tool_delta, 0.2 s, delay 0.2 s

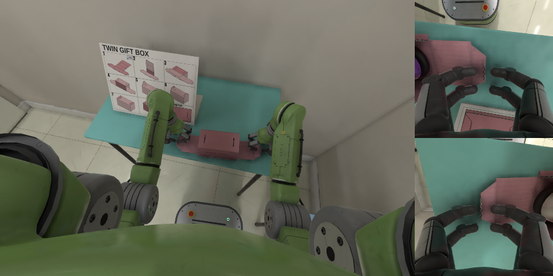R 230 684 307, -10 99 1, -99 -10 12, 20, tips 18 -18 131, 18 18 131, -18 18 130, -18 -18 131. L -129 685 351, 10 99 -2, -99 10 13, 19, tips 18 18 130, 18 -18 131, -18 -18 131, -18 18 130. Base. Camera 1515, 0 89 46, 100 0 0

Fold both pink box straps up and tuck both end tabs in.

R500502507481500500499t500500500i500500500m500500500r500500500 L500495507519500500500t500500500i500500500m500500500r500500500 B500500500
